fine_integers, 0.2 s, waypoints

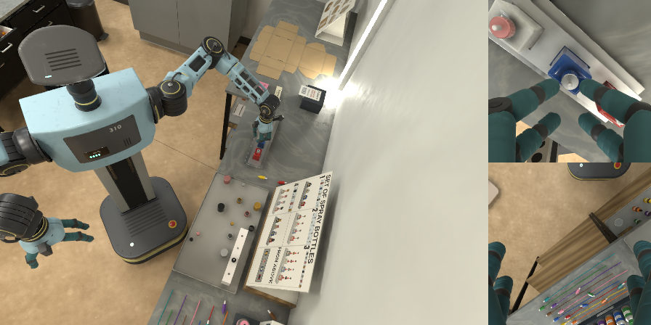R 357 -202 399, 0 0 -100, 0 100 0, 112, tips 19 -66 131, 19 66 131, -19 66 131, -19 -66 131. L 151 608 100, 0 0 -100, 98 -19 0, 17, tips 19 16 131, 19 -17 131, -19 -17 131, -19 17 131. Base. Camera 711 15 1198, -37 35 -86, 51 85 13
35710,-20158,39876,29,-31399,4,11170,1860,-6584,13116,1857,6569,13122,-1857,6569,13122,-1857,-6569,13122,15135,60780,9985,-24203,-19957,4,1701,1857,1641,13144,1857,-1680,13135,-1857,-1653,13092,-1857,1666,13096,0,0,0

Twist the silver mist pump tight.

35679,-20220,39892,30,-31407,-11,11170,1860,-6583,13117,1857,6567,13123,-1857,6567,13123,-1857,-6567,13123,16891,61411,10020,-11200,-29324,15,1812,1827,1689,13054,1857,-1740,13093,-1857,-1656,13066,-1857,1644,13080,28,-31,1
